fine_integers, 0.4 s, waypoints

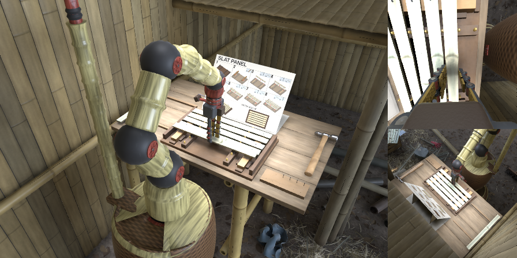R 412 35 860, -2 0 -100, -100 1 2, 31. Base. Camera -522 -485 1713, 66 44 -61, 54 -84 -2
41182,3483,86037,22073,-22222,-201,3126,0,0,0

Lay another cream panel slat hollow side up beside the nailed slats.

41218,3495,84696,22076,-22224,-200,9,-15,0,1
